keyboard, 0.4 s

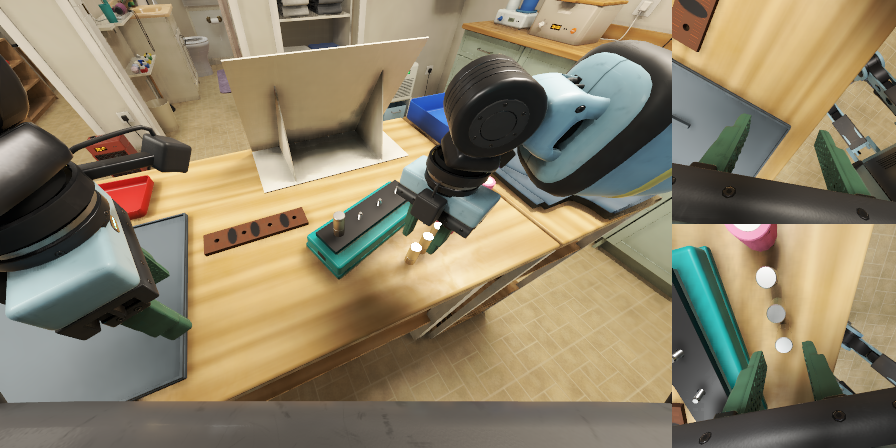R 142 302 219, 0 100 0, 66 0 -75, 38. L -184 235 90, 0 100 0, 66 0 -75, 66. Base. Head 0 51. Camera 381, 0 77 63, 100 0 0

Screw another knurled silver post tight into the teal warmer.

R> d1 f29 w1 x5
